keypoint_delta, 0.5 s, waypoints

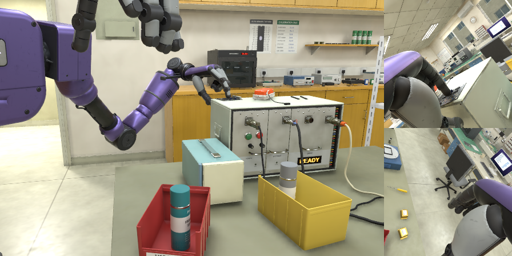R -116 -29 502, 0 100 0, 85 0 -53, 168, tips 26 -18 216, 37 182 218, 7 183 219, -22 184 213, -49 181 180. L 132 196 1370, 48 77 -42, -58 63 51, 40, tips 26 -37 218, 26 -129 219, 11 -76 130, -17 -70 116, -37 -68 104. Camera 503, 0 24 97, 100 0 0

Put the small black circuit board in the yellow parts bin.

R501500500 L497503517501497499497504503t500500500i500505499m500500500r500499500l501500501
